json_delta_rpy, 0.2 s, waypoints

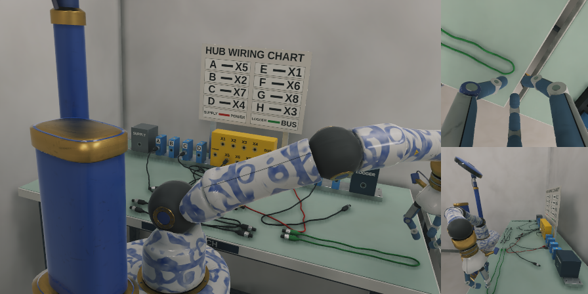R 478 -455 87, 18 3 -98, 22 -98 1, 28, tips 0 -22 147, 19 11 147, -19 11 147. Base. Camera -480 -447 545, 80 51 -31, 55 -83 6

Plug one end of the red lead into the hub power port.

{"arm": {"position": {"x": 2.5, "y": 14.1, "z": 20.7}, "rotation": {"roll": -0.2, "pitch": 0.5, "yaw": 0.5}, "index": {"index_x": 0.7, "index_y": 0.7, "index_z": 0.4}, "middle": {"middle_x": -0.2, "middle_y": 0.0, "middle_z": 0.0}}}
